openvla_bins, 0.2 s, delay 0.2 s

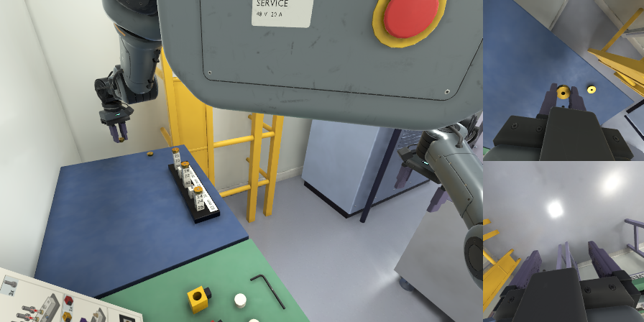R 485 95 651, -3 87 50, 27 49 -83, 94. L -509 -97 985, -3 87 50, 58 -39 71, 26. Base. Camera 538, 3 -87 -50

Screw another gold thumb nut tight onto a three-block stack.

128 128 128 128 128 128 255 135 129 125 129 110 118 1 128 128 128
